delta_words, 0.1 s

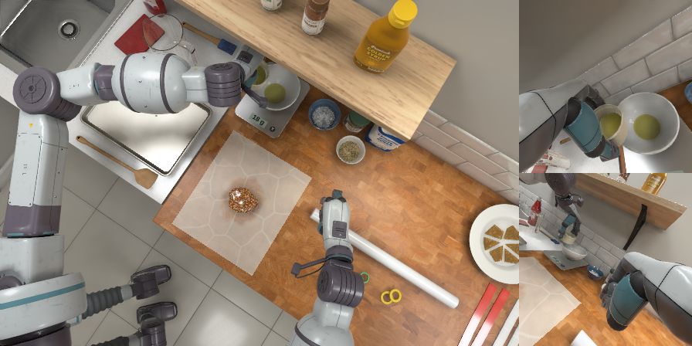R 185 953 60, 1 91 41, 19 -40 90, 0, tips 30 54 100, 26 59 153, 8 55 93. L -18 958 446, 2 99 12, -35 12 -93, 80, tips 22 -5 153, 30 -107 155, 6 -105 155. Camera 1988, 0 99 15, 100 0 0

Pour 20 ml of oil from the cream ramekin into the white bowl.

R right 0t500501500i500501500m500500500 L left 12 up 2 away 5 tipnear 1 tipright 3 close 15t500481500i499512500m501505499
